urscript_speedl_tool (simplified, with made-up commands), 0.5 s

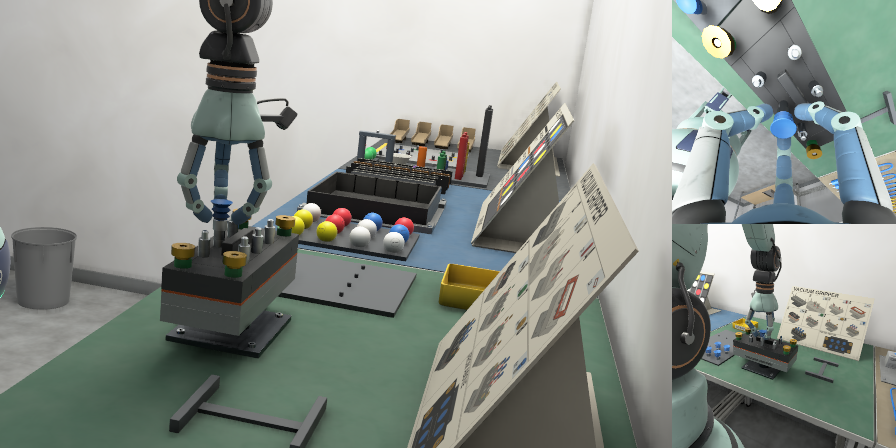R -117 245 995, 0 100 0, 19 0 -98, 30, tips 0 -23 146, 20 11 146, -19 11 145. Base. Camera 401, 3 24 97, 99 -10 0

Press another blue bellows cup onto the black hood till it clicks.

speedl(in_tool([0.001, -0.003, -0.036, 0.00, 0.00, 0.00]), a=5)
rq_move(192)
set_thumb([0.000, -0.002, 0.002])
set_index([0.003, 0.001, 0.002])
set_middle([0.000, 0.000, 0.000])
set_base([0.000, 0.000, 0.000])
